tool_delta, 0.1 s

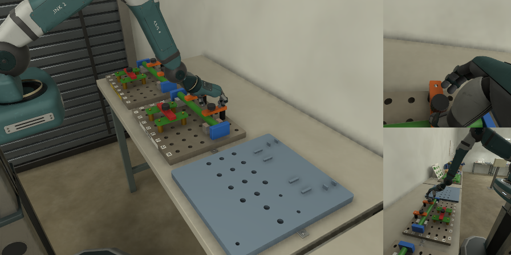R 44 566 1036, 2 90 44, 100 0 -5, 47, tips 14 16 124, 23 77 125, 6 77 125. Base. Camera 1529, -3 54 84, 100 6 0

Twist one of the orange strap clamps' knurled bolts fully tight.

R515498478500498497500t500500500i500501501m500500500 B500500500
